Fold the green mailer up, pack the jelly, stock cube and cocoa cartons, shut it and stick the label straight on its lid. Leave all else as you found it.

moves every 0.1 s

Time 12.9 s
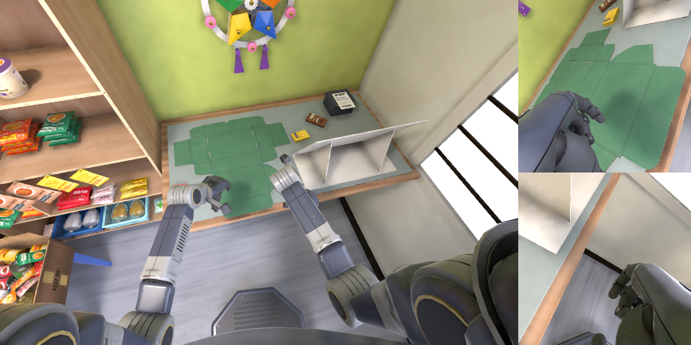C557 R536688336479598498597521511030t516516607i516578607m506544574r490540566l479539560e551631262 L468684342500600500460500409049t515497625i515409625m506457574r490460566l478461559e448632242 E494557

B505498504
B514495510
B524492516
R501501503 L501501503 B533489522
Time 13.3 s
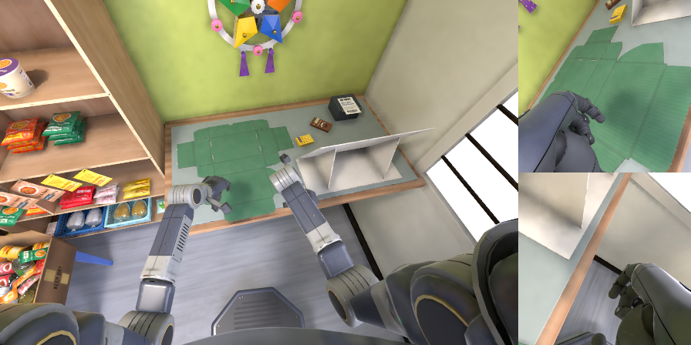C557 R536688337479598498597521511030t516516607i516578607m506544574r490540566l479539560e551631262 L469684344500600501460500409049t515497625i515409625m506457574r490460566l478461559e448632244 E494557

B540487528
B546485532
B551483535
B553483537
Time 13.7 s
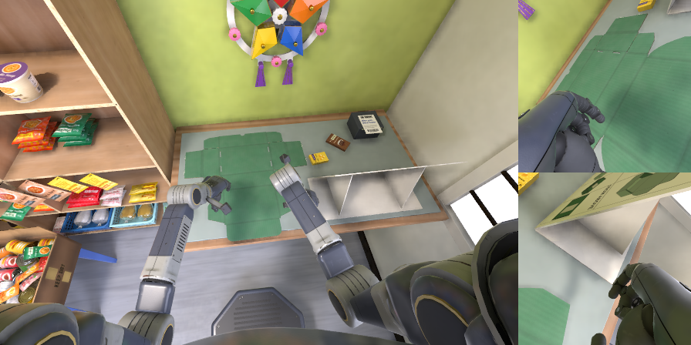C557 R536688336479598498597521511030t516516607i516578607m506544574r490540566l479539560e550631258 L468684343500600500460500409049t515497625i515409625m506457574r490460566l478461559e447632241 E494557

B553483537
B552484536
B549485534
B544486530
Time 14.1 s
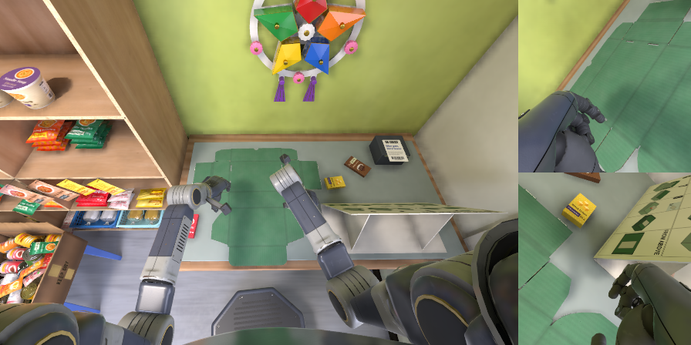C557 R536689336479598498597521511030t516516607i516578607m506544574r490540566l479539560e550631258 L468684342500600500460500409049t515497625i515409625m506457574r490460566l478461559e447632240 E494557

B537487525
B529490520
B519493514
B510497507
